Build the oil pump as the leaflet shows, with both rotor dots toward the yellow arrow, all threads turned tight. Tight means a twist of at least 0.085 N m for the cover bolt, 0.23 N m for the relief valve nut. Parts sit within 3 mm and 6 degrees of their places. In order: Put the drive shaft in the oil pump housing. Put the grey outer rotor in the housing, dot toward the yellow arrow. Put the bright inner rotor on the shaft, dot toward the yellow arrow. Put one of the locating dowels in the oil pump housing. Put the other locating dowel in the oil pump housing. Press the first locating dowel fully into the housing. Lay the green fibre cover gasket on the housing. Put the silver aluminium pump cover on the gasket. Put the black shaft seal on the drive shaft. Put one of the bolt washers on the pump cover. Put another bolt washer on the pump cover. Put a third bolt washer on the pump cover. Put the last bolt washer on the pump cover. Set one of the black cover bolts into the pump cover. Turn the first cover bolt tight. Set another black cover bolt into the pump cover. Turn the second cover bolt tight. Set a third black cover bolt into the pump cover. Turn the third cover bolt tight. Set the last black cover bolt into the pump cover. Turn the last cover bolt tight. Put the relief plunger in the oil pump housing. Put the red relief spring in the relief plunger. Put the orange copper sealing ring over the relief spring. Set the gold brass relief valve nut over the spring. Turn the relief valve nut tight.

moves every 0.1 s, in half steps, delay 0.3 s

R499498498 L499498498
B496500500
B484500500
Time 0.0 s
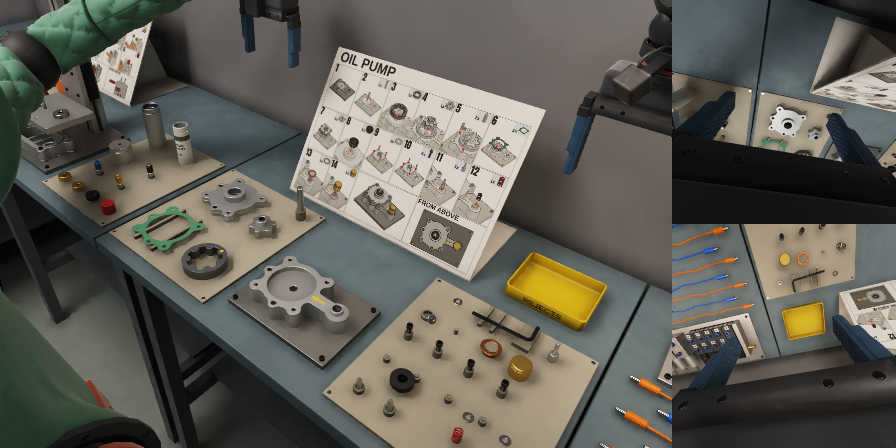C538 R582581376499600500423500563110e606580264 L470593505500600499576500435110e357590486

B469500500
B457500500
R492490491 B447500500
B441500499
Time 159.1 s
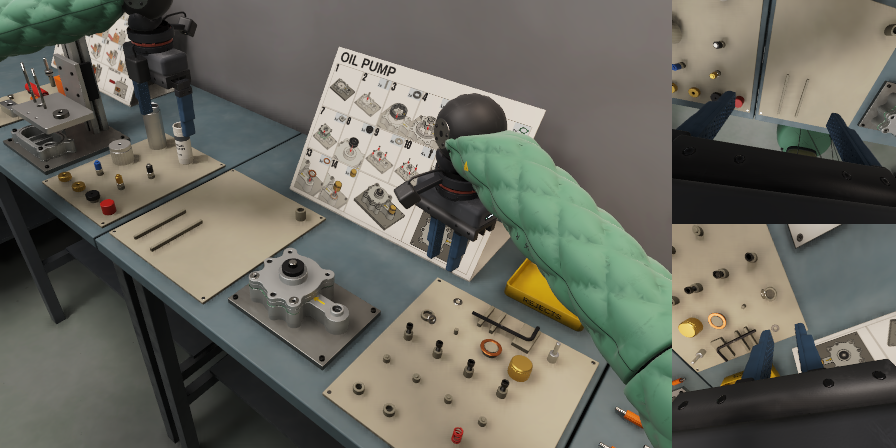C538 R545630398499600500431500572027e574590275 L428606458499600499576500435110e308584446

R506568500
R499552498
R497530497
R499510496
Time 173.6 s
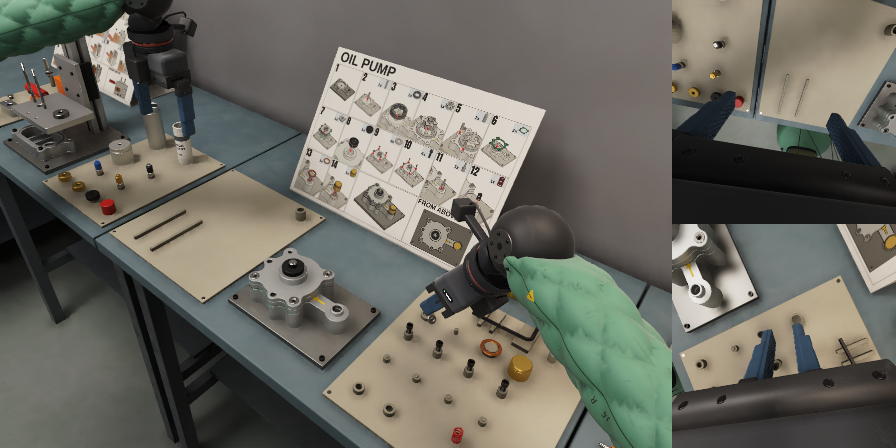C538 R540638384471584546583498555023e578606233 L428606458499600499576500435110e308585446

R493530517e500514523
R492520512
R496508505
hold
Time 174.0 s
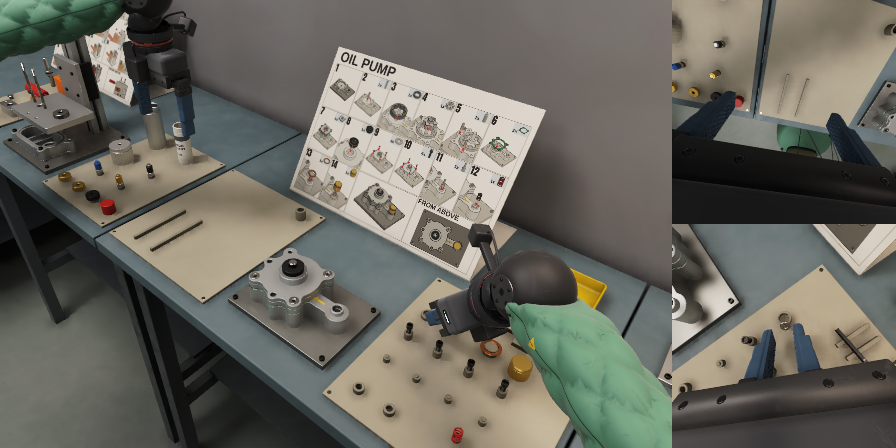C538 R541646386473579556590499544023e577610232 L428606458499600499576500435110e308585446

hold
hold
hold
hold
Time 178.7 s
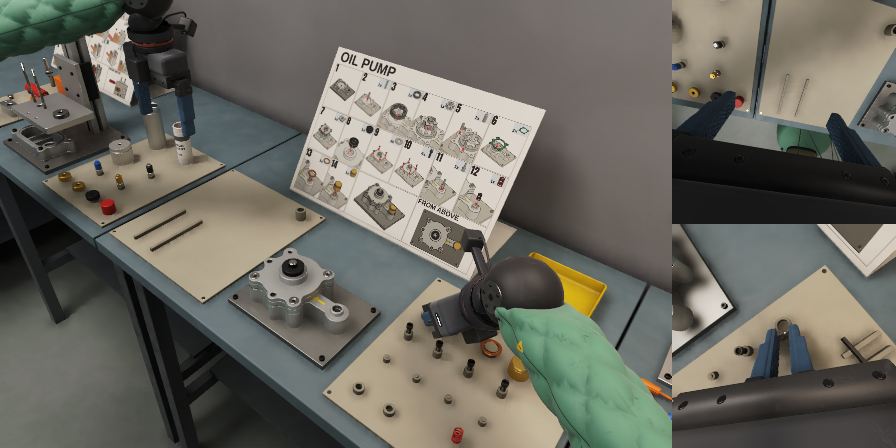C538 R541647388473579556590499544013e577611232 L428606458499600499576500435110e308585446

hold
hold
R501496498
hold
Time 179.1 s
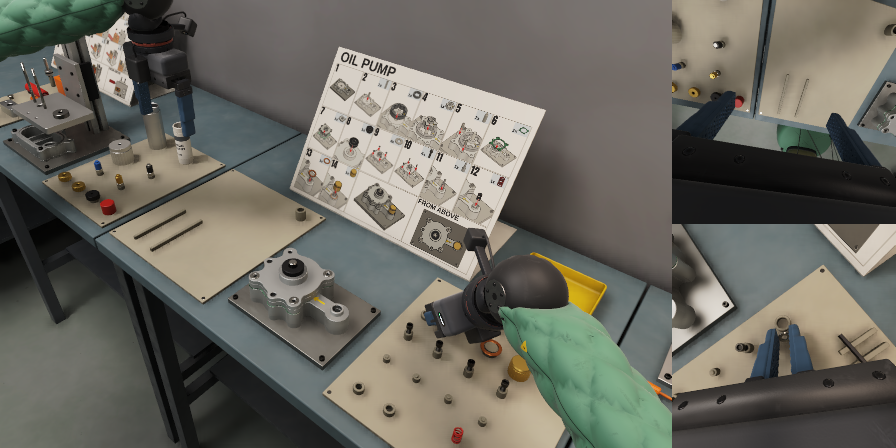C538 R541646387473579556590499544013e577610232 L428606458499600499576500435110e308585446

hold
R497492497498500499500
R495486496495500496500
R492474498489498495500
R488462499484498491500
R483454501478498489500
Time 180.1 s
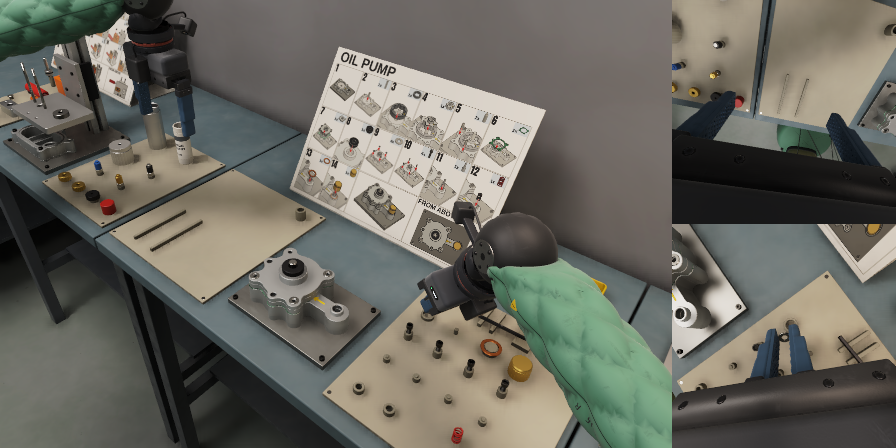C538 R538637387479588543589499545013e578603241 L428606458499600499576500435110e308585446

R433492531484498491500
R432490534484498491500
R428494533484498491500
R430492532486498492500
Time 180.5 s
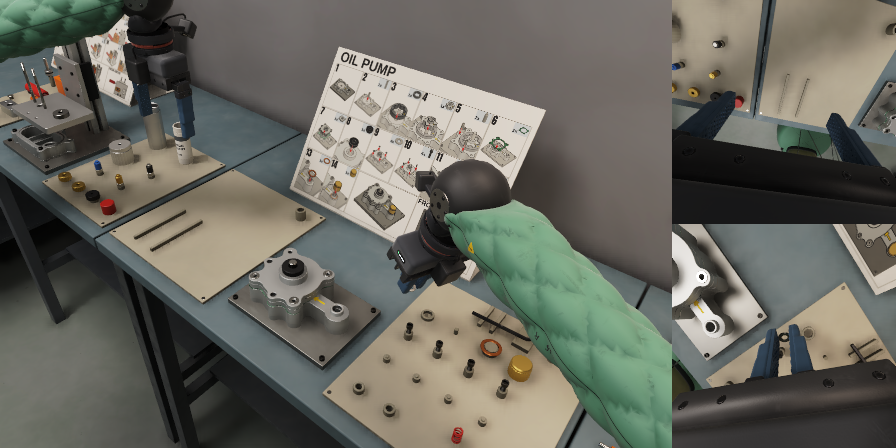C538 R527633393485594530588499547013e577596257 L428606458499600499576500435110e308585446

R428492533486496492500
R430494534486496492500e472478596
R429494536486498492500 Le510504503
R429494536486498492500e461480599
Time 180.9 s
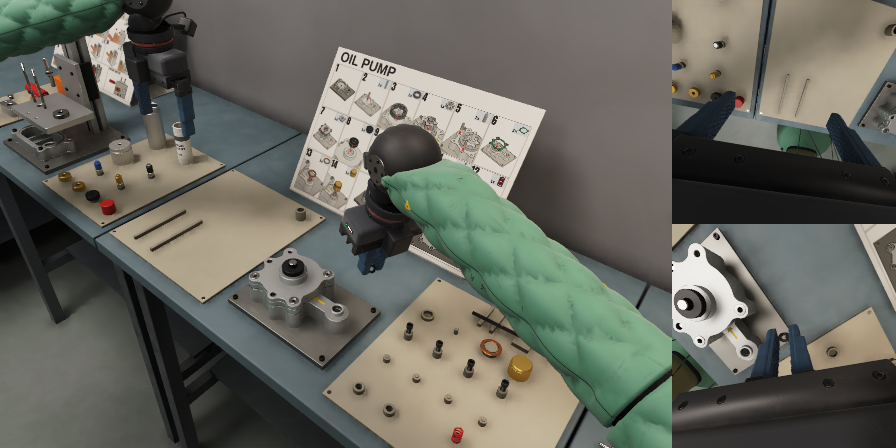C538 R512632400490598519588499548013e573591276 L428606458499600499576500435110e308585446

R430498534486498492500e457484598
R431486536488498492500e456476594
R433494531487498494500 Le507502504
R443512523489498495500
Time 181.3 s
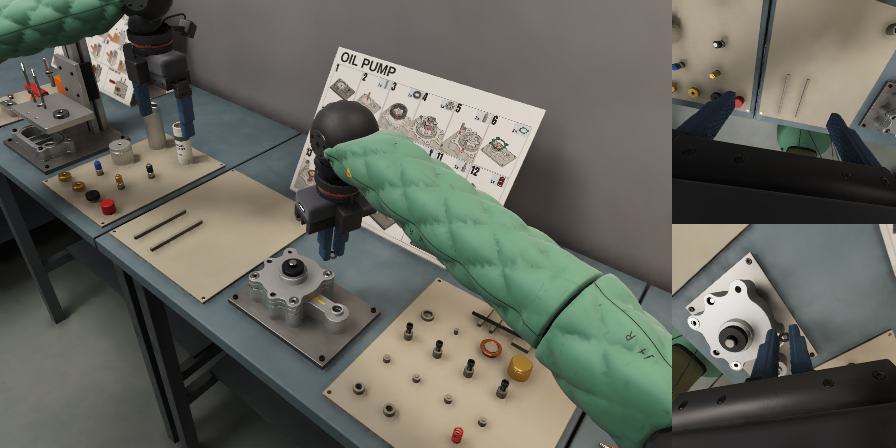C538 R498632408496600508587499550013e566586296 L428607459499600499576500435110e308585446

R457526519
R476526510
R487518502500500500500
hold
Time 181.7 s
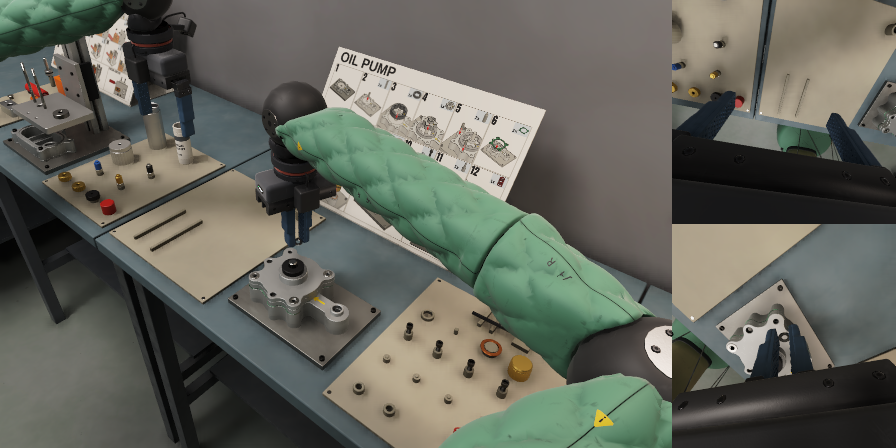C538 R486634414500600501586500551013e559584310 L428607458499600499576500435110e308584446

hold
hold
R499500498
hold
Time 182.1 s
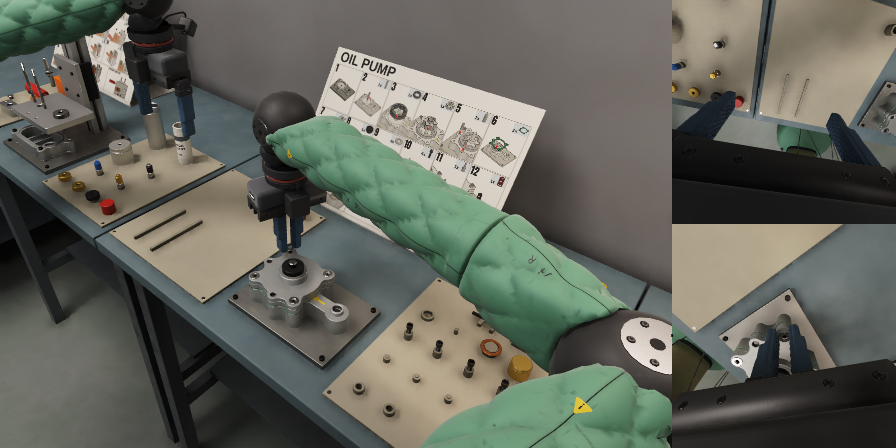C538 R484637415500600501586500551013e558585311 L428606458499600499576500435110e308584446

R499500496
R499500496
R499502496
R499502496
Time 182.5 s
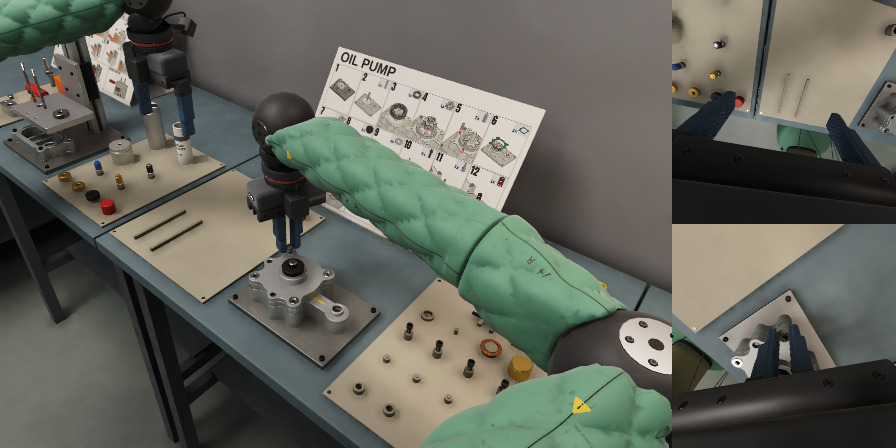C538 R484637415500600501586500551013e558586311 L428606458499600499576500435110e308584446

hold
R501500498
R501502498
hold
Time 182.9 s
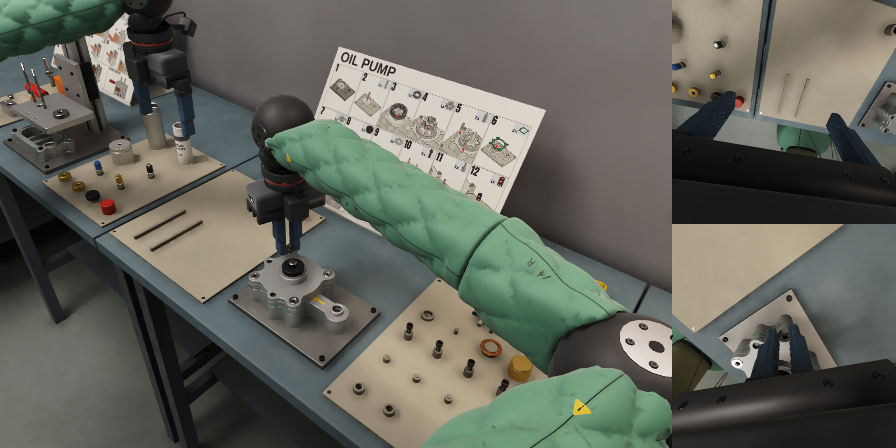C538 R484638414500600501586500551013e558586311 L428606458499600499576500435110e308584447

R501496498
hold
hold
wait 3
R501498496
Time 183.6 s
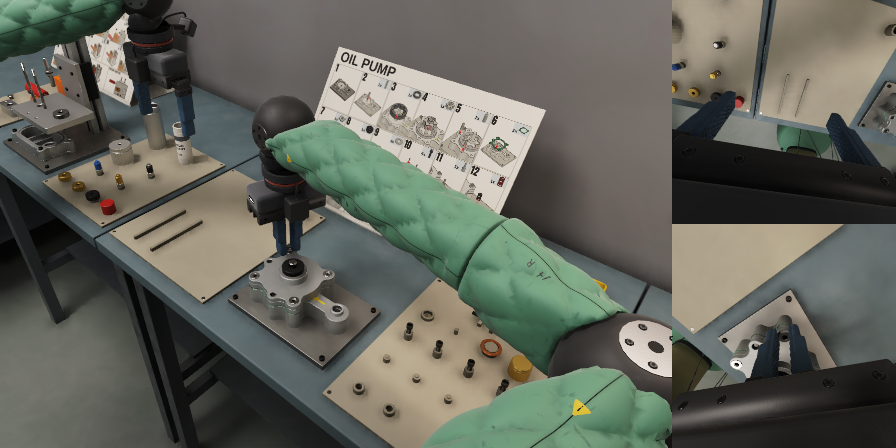C538 R484638414500600501586500551013e558586311 L428606458499600499576500435110e308584446

R502498494
hold
R501498496
hold
hold
R501498498500500500511
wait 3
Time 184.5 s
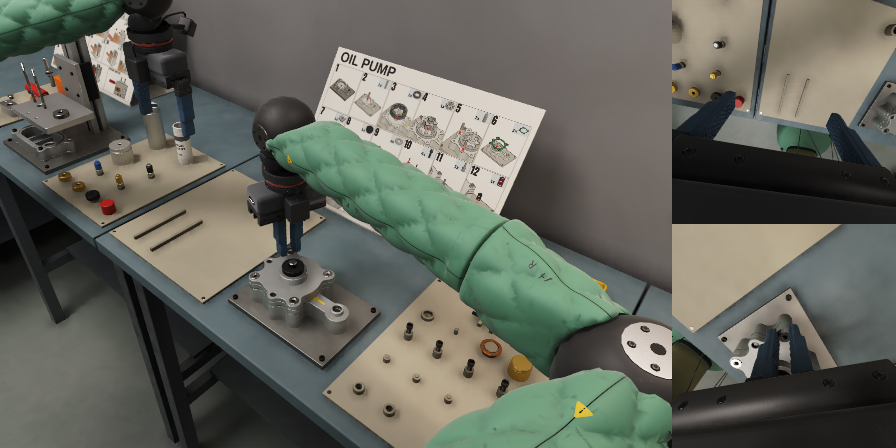C538 R484638414500600500586500551013e558586311 L428606458499600499576500435110e308584447

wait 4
R501494498
R499488496
R499482496
R499480496
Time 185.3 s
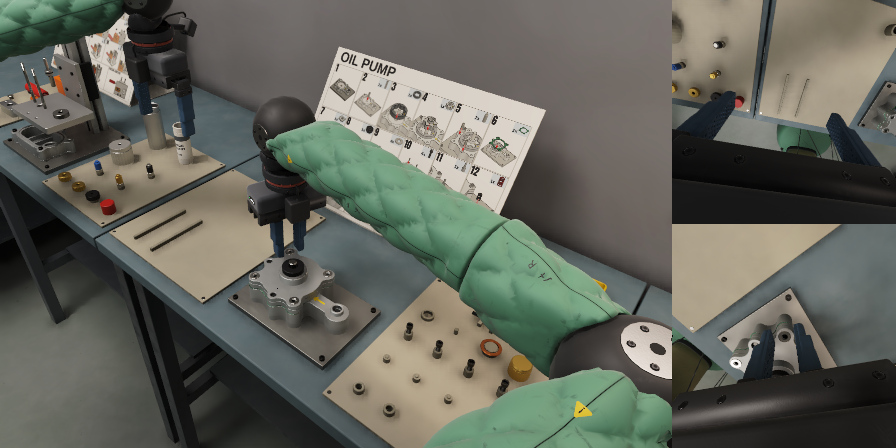C538 R484638414500600500586500551024e558586311 L428606458499600499576500435110e308584447

R501482498
R501484498
hold
hold
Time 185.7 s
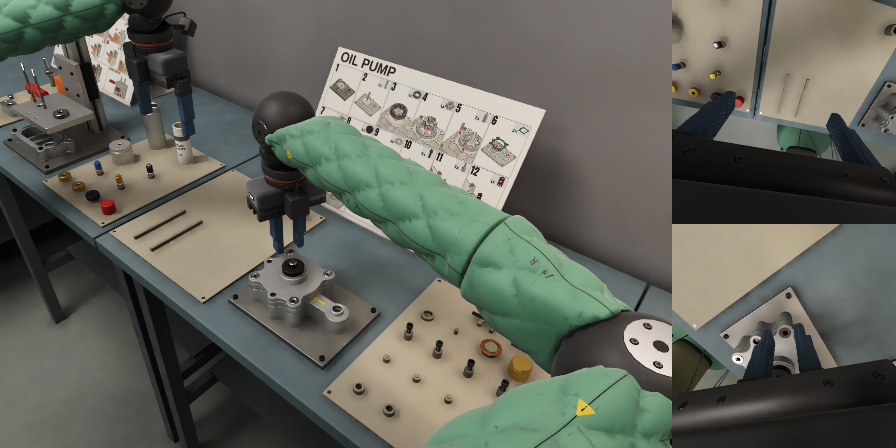C538 R484636414500600500586500551024e558585311 L428606458499600499576500435110e308584446

hold
R506490495500498500500
R514484489500496500500
R531478480500492500500
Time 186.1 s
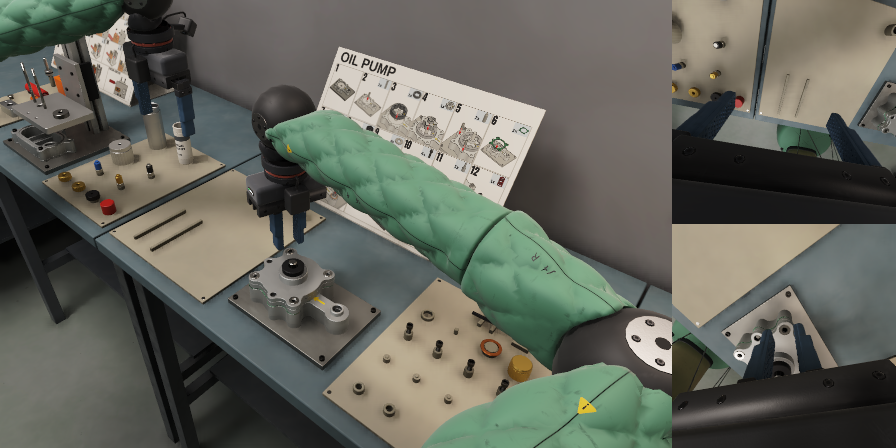C538 R484634414500600500586500551024e558584311 L428606458499600499576500435110e308584446

R546478470500488500500
R560486457502484501500
R569496447500484500500
R572502444500484500500
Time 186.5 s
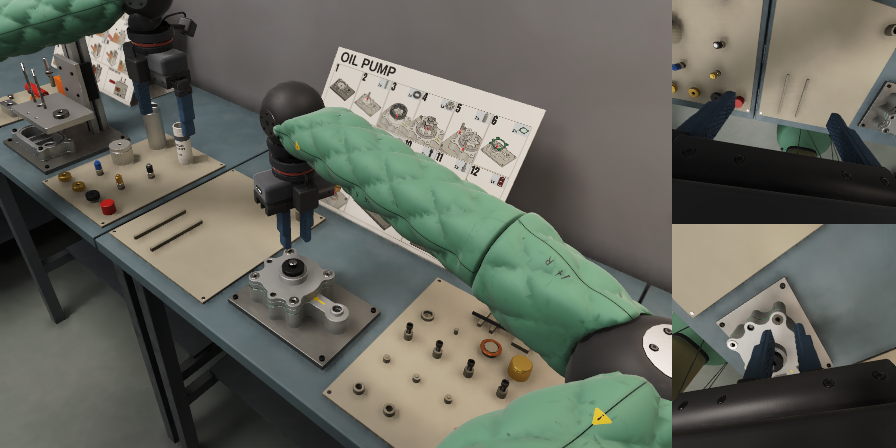C538 R490631411500600500583500556024e561583306 L428606458499600499576500435110e308584447

R572500444500486500500
R572502444500486500500
R572502444500484500500e526506431
R571504443500484500500 Le512504503
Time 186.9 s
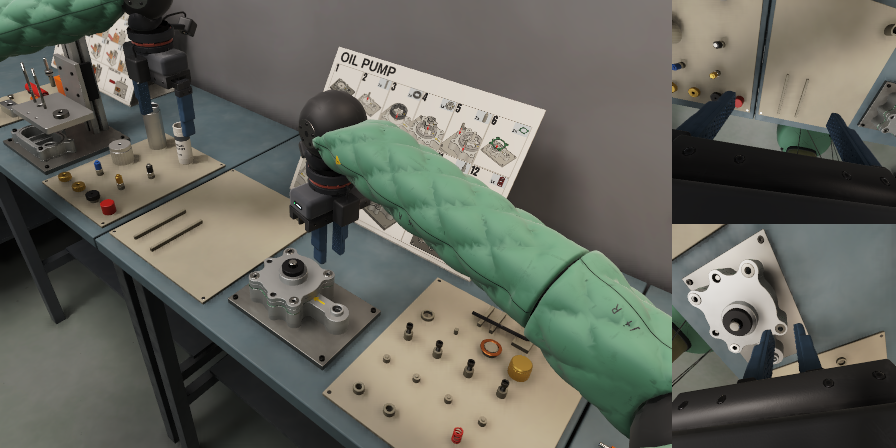C538 R504631400499600501576500565024e568585291 L428606458499600499576500435110e308584446

R571502441501484498500e520508431
R568510445498486499500e516514436
R566510451500486500503
R547534461
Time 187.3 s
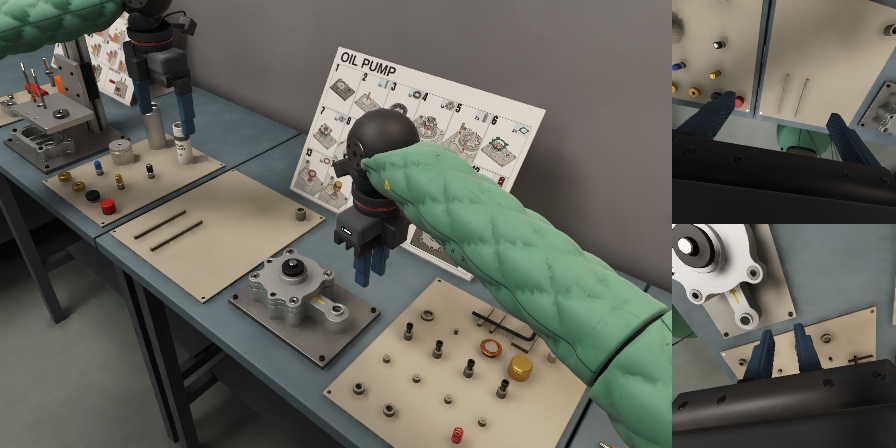C538 R519633389500600501568500573024e574587274 L428607458499600499576500435110e308585446

R531546473500496500500
R512542487
R507528492500500500497
R501512496
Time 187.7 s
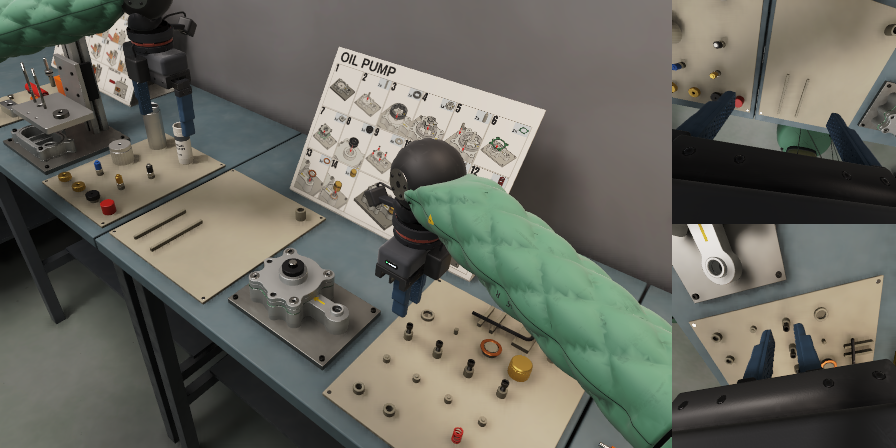C538 R529639381499600501563500577027e576590263 L428606458499600499576500435110e308585446

R501502496
hold
hold
hold
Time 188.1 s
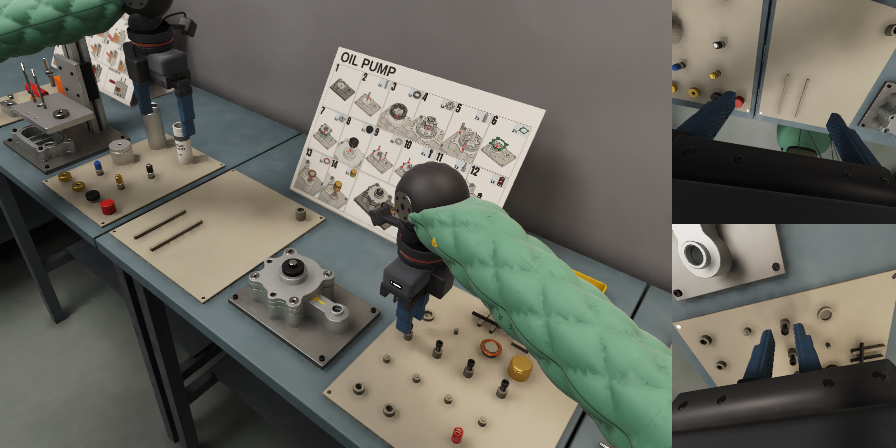C538 R530643380499600501564500577024e577592262 L428606458499600499576500435110e308585446

hold
R499498498500500500503
hold
R501498498500500500497
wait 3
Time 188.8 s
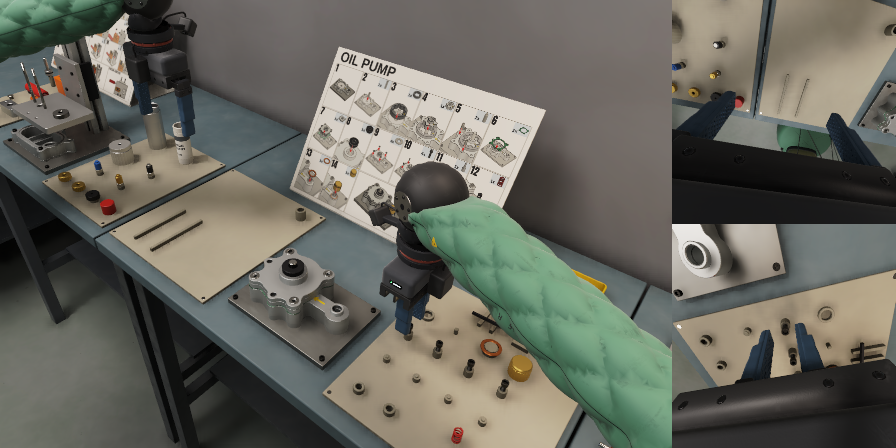C538 R530643380499600501564500577027e577592262 L428606458499600499576500435110e308585446

R501500498501500498500
R502502499
R502504499
R501506498500500500503
R501506498
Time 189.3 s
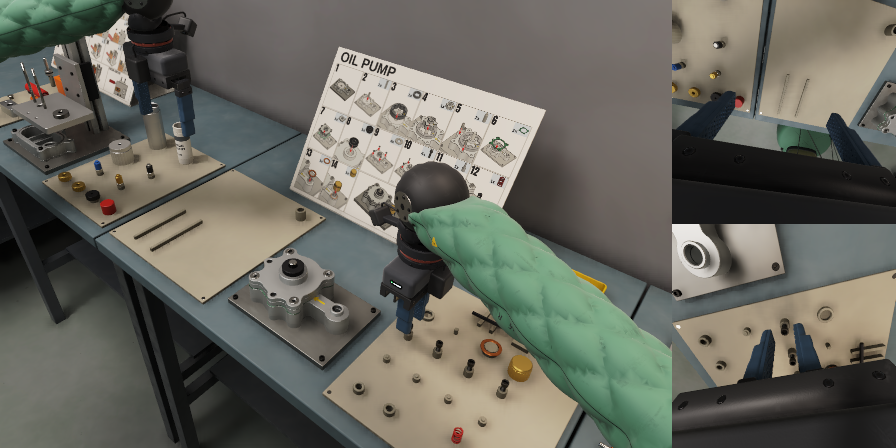C538 R530643380500600501563499577024e577592262 L428606458499600499576500435110e308585446

hold
R501500498500500500497
R499500498
R499500498500500500497
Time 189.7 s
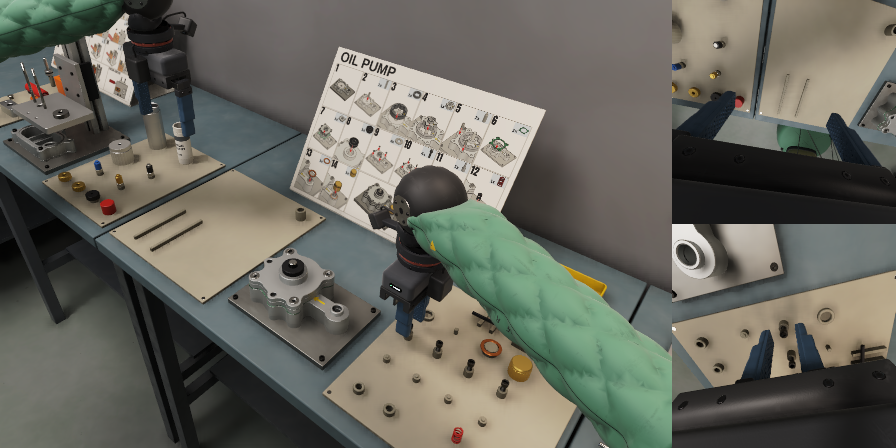C538 R530645381500600500563499577027e577593262 L428606458499600499576500435110e308585446

R501498498500500500497
R501496498500500500497
R501496496500500500497
R499496496502500501497
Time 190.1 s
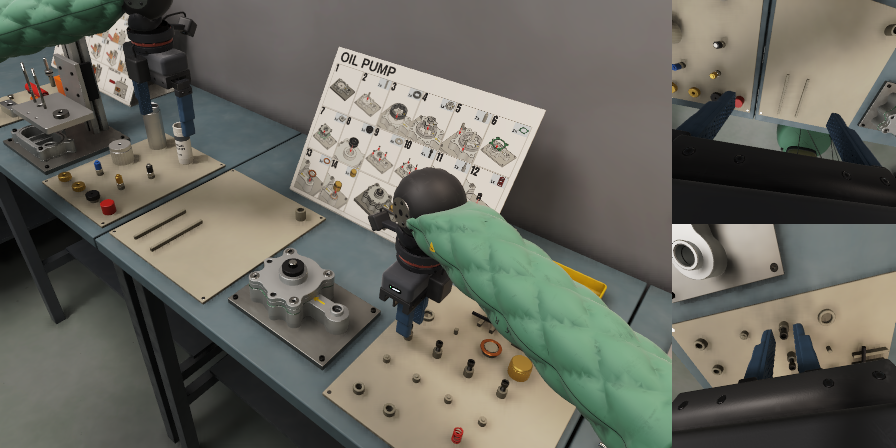C538 R530645381500600500563500577021e577593262 L428606458499600499576500435110e308585446

R501498498502500501497
R501498498500500500497
R501498498500500500497
R499498498500500500497
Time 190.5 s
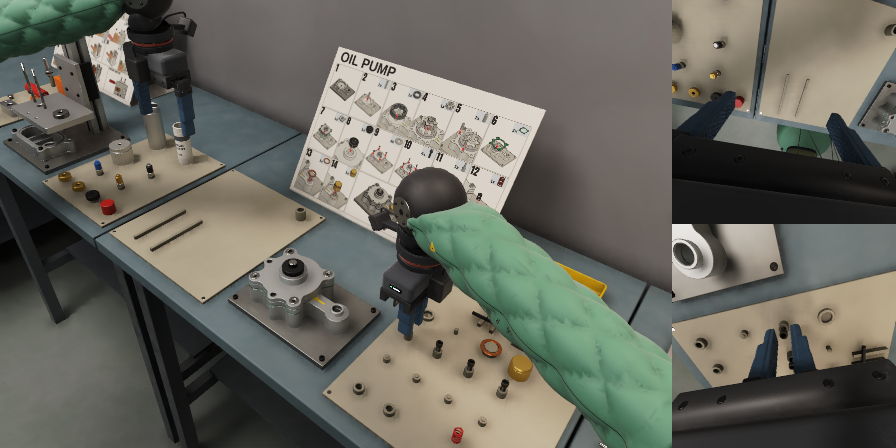C538 R530645380500600501563499577015e577593262 L428606458499600499576500435110e308585446

R499498498500500500497
hold
R501496498500500500497
hold
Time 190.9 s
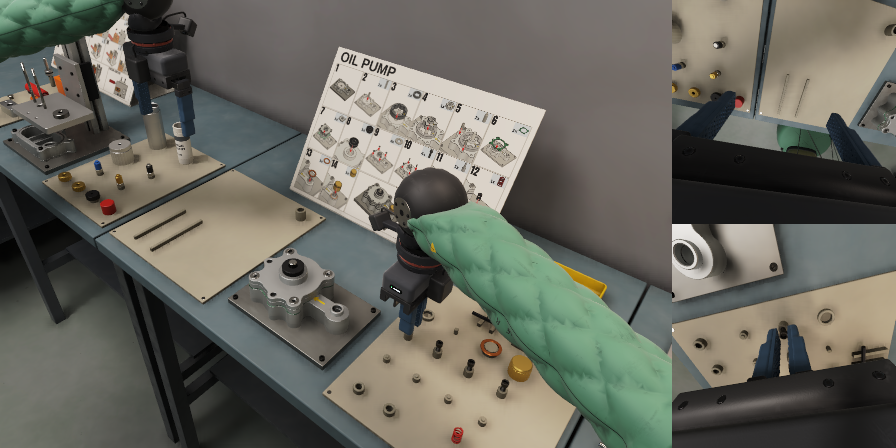C538 R530645381500600500563500577009e577593262 L428606458499600499576500435110e308585446

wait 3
R501496496
R501492496
R501488498
R499486498
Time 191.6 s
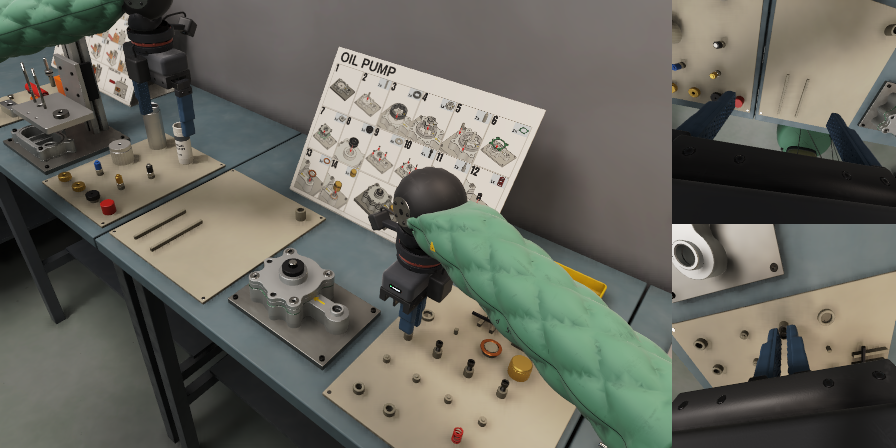C538 R530645381500600500563500577009e577593262 L428606458499600499576500435110e308585446

R499484498
R501484498
R501486498
R501490498
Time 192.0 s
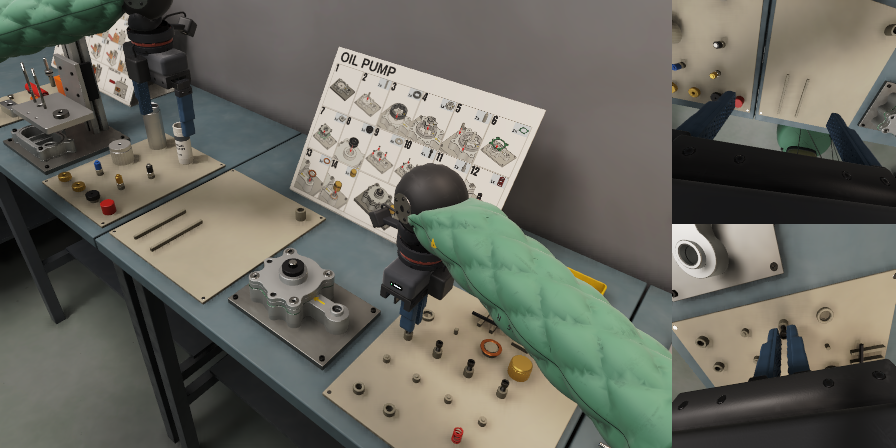C538 R530643381500600500563500577009e577592262 L428606458499600499576500435110e308585446

hold
hold
hold
R499488498
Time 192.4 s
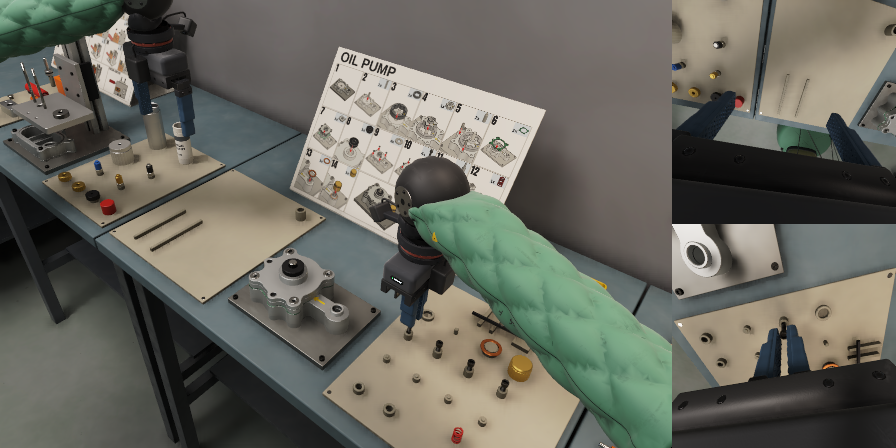C538 R530641381500600500563500577009e577591262 L428606458499600499576500435110e308585446

R499478498
R496460499
R493446502
R478442512
R462450522
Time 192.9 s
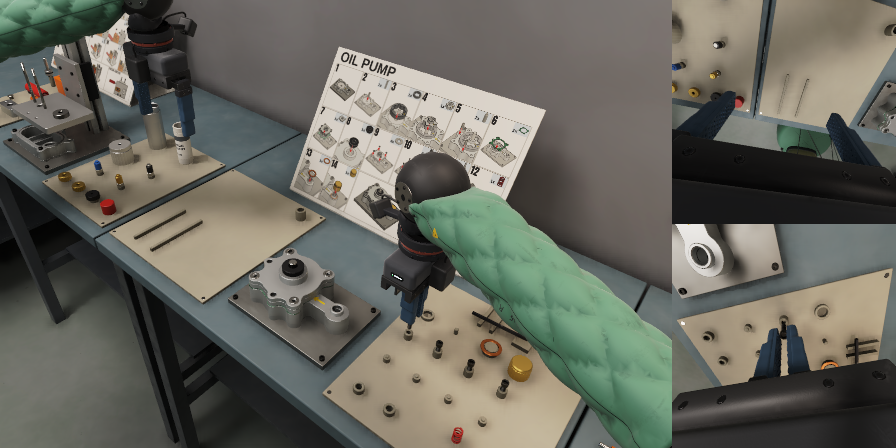C538 R530638381500600500563500577009e576590263 L428606458499600499576500435110e308585446

R446468534e487482561
R436484540
R432494541
R433496539
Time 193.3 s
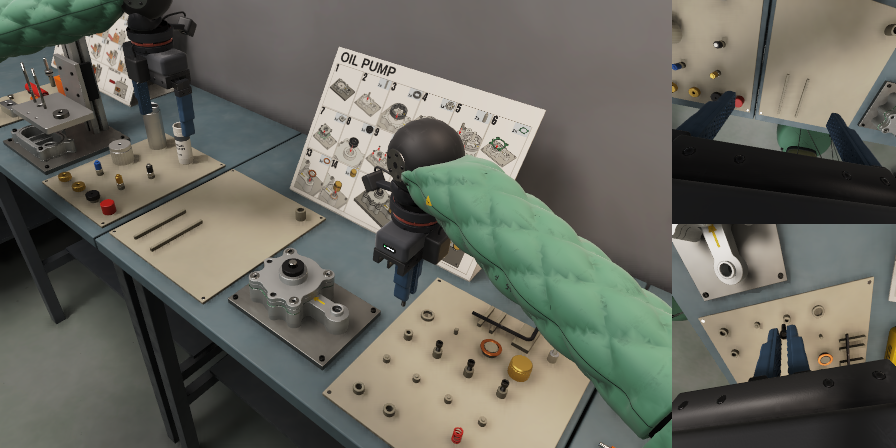C538 R524628384500600500563500577009e575585270 L428606458499600499576500435110e308585446

R436494540
R436496540
R444502536
R457508525
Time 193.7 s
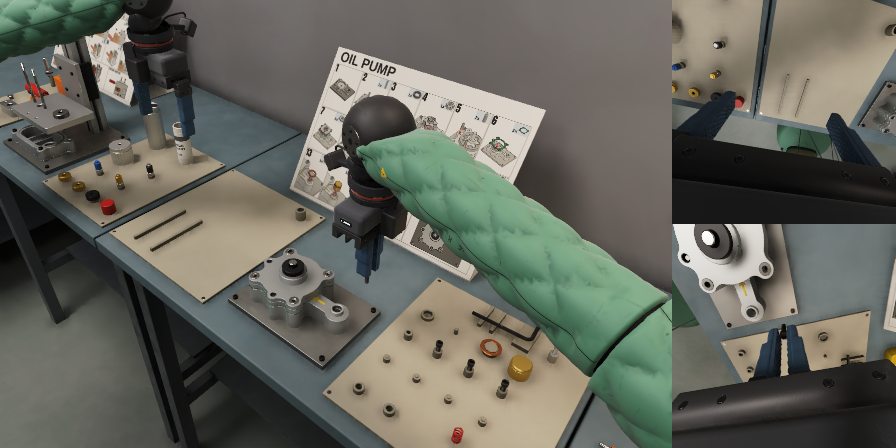C538 R511627393500600500564500577009e571583284 L428607458499600499576500435110e308585446

R476512512
R491514502e494508513
R499508498
hold
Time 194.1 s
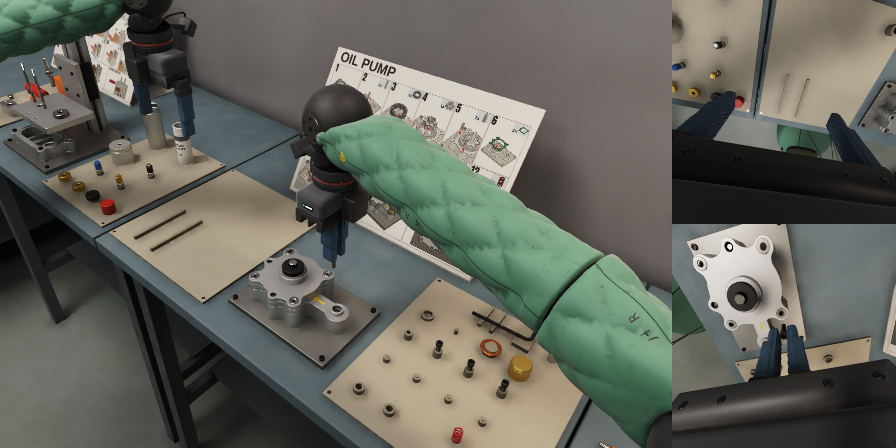C538 R500628400500600500564500577009e567584293 L428607458499600499576500435110e308584446

hold
hold
hold
hold
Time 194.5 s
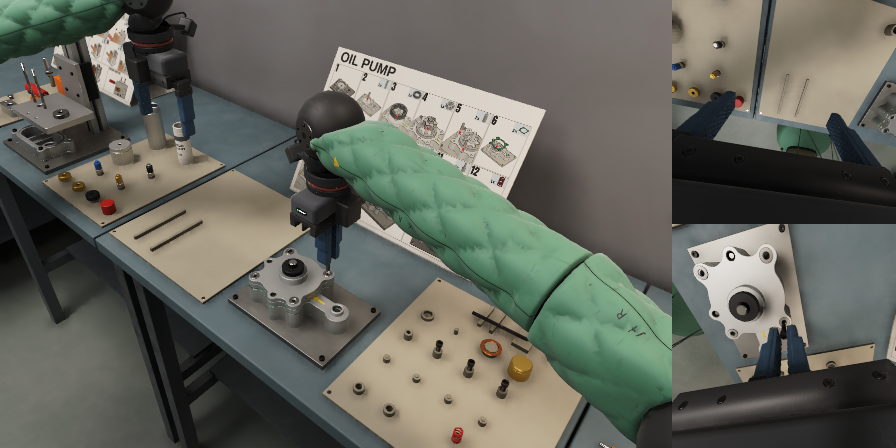C538 R500630401500600500563500577009e567584293 L428606458499600499576500435110e308585446

hold
hold
R501498496
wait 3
R499498498
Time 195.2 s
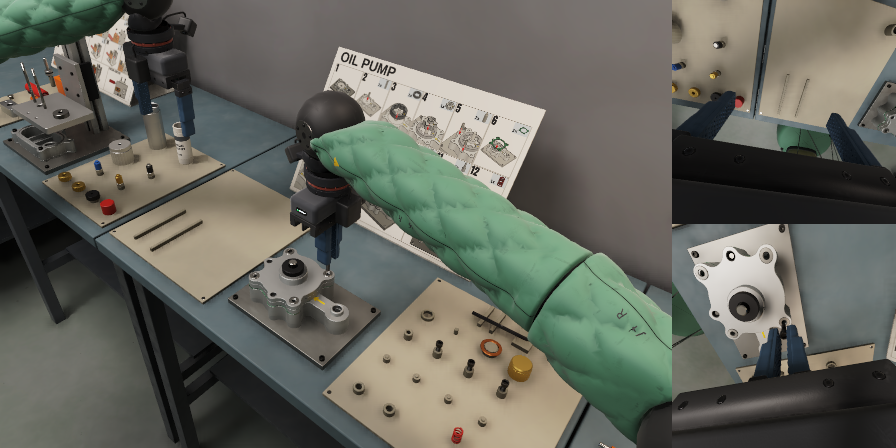C538 R500630400500600500563500577009e567584293 L428606458499600499576500435110e308585446

R499500498
R499504498
R501506498
R500506500
R500506500
R499506498
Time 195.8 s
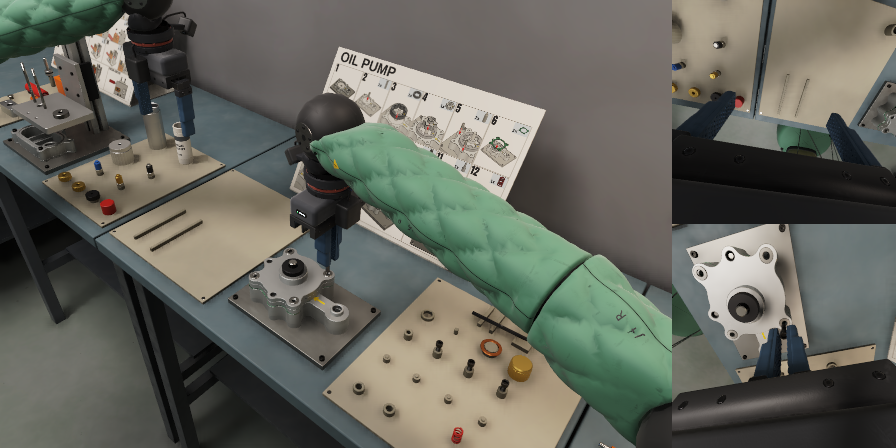C538 R500631401500600500563500577009e567584293 L428606458499600499576500435110e308585446

R499504496
R501504496
R501506498
R501506498
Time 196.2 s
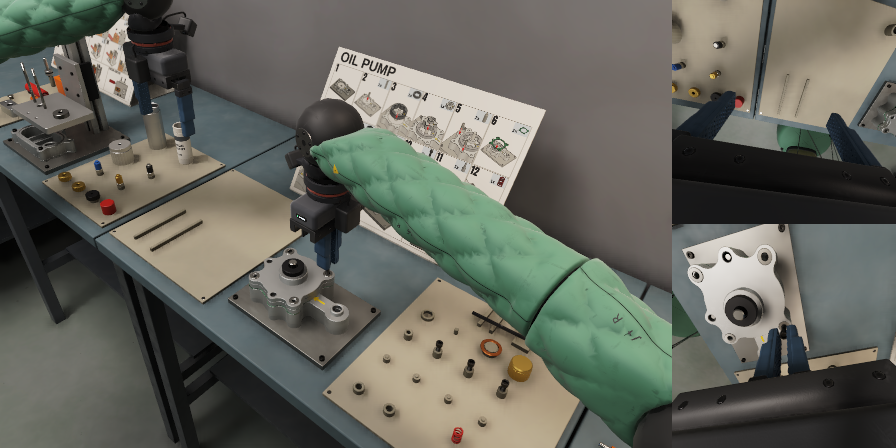C538 R499633401500600500563500577009e567585293 L428606458499600499576500435110e308585446

R499506498
R501506498
R501506498
R501506498
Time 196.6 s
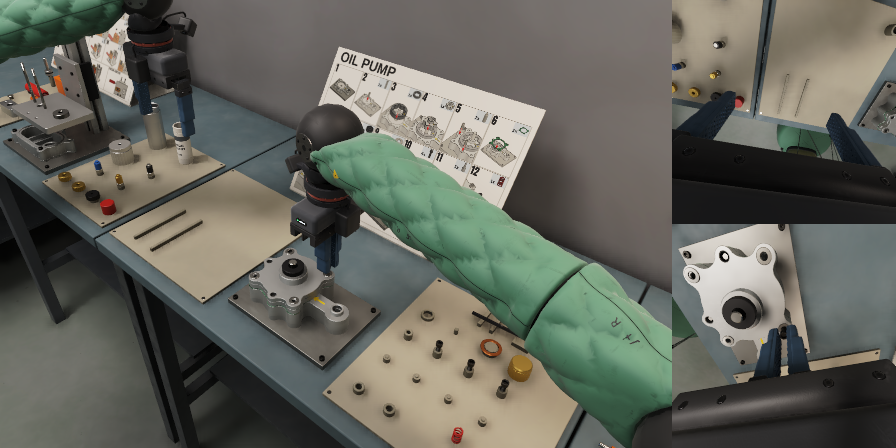C538 R500635401500600500563500577009e567586293 L428606458499600499576500435110e308585446

R499506498
R502506501
R501498498
hold
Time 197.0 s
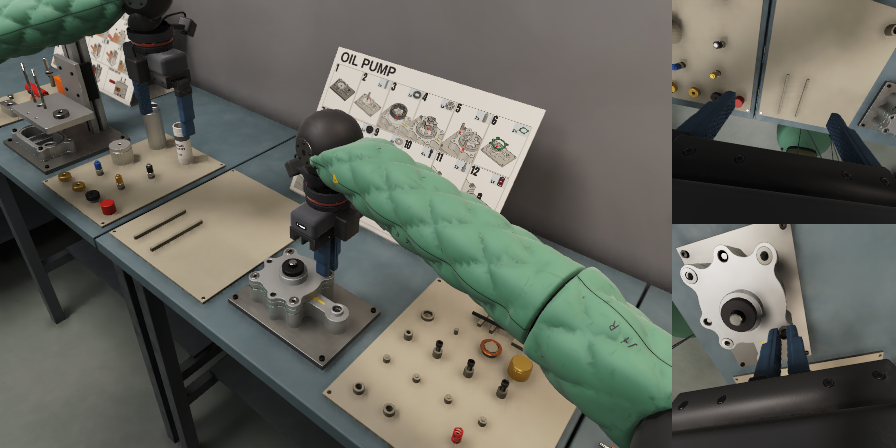C538 R499637401500600500563500577009e567587294 L428606458499600499576500435110e308585446

hold
hold
hold
hold
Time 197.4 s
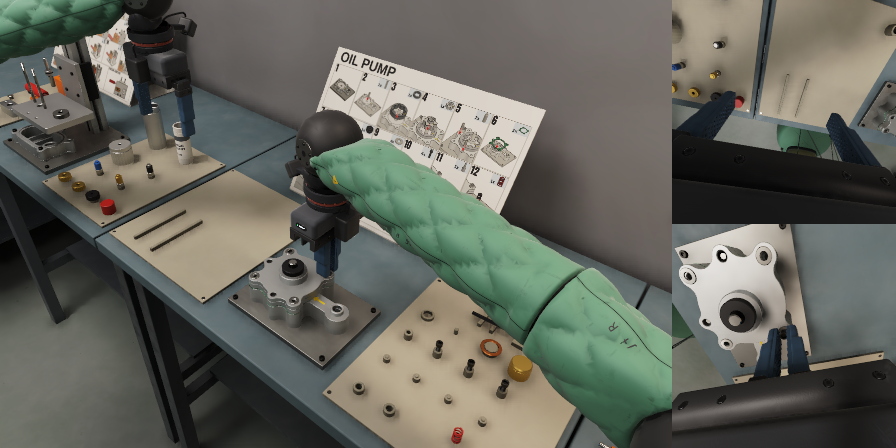C538 R499637401500600500563500577009e567587294 L428606458499600499576500435110e308586447

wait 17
R500498500502506501500
R500498500502518501500
R501498498502528501500
R501498498501532498500
R501498498501534498500
R501498498500534500500
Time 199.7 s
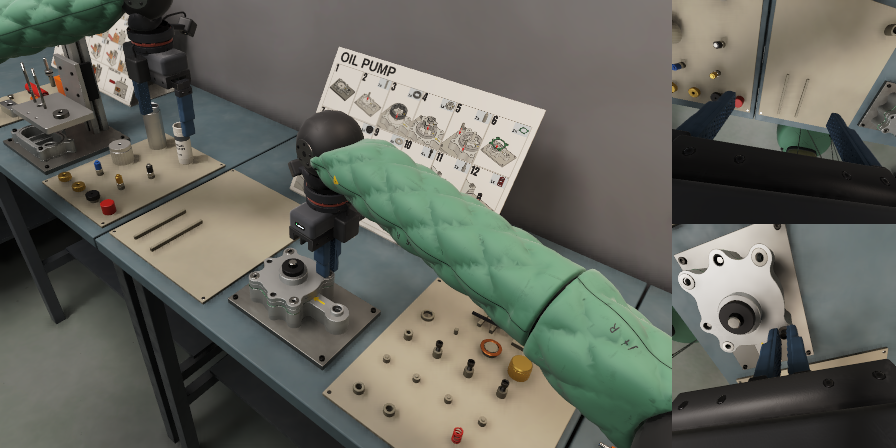C538 R500637401500600500571500570009e567587293 L428606458499600499576500435110e308585446

R501498498502534501500
R501498498502532501500
R501498498502532501500
R501498498500532500500
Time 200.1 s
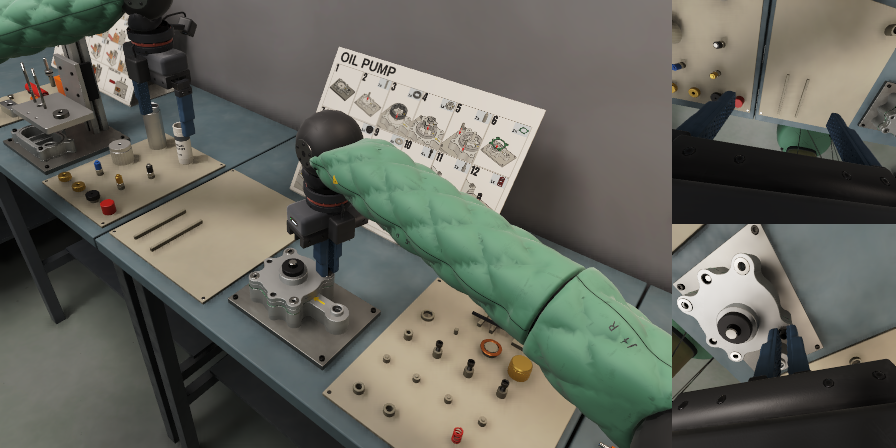C538 R500637400500600500586500551009e567587293 L428606458499600499576500435110e308585446

R501498498500534500500
R501498498500532500500
R501498498501532498500
R501498498501532498500
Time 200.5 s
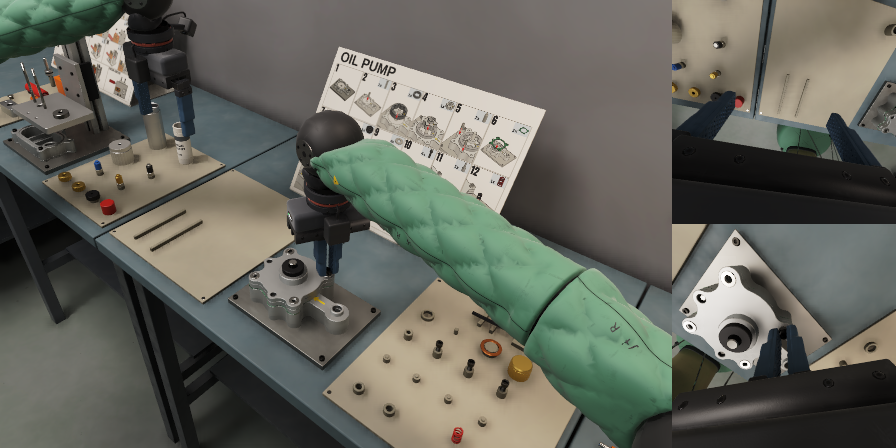C538 R500637400500600500595500530009e567587293 L428606458499600499576500435110e308585446

R501498498500532500500
R501498498502532501500
R501498498502532501500
R501498498500532500500
